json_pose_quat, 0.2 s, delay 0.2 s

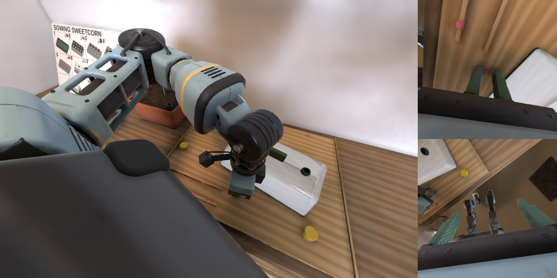R 339 -137 271, 0 0 -100, 0 -100 0, 110. L 373 131 20, 0 0 -100, 86 51 0, 21. Base. Head 46 48. Camera 193 57 413, 47 48 -74, 72 -70 0
{"right": {"position": [0.339, -0.137, 0.271], "rotation": [0.000, 1.000, 0.000, 0.000], "gripper": 0.110}, "left": {"position": [0.373, 0.131, 0.020], "rotation": [0.001, -0.495, -0.869, -0.001], "gripper": 0.021}, "base": [0.000, 0.000, 0.000], "head": [0.798, 0.831]}

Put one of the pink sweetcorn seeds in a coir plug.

{"left": {"position": [0.372, 0.131, 0.020], "gripper": 0.018}}
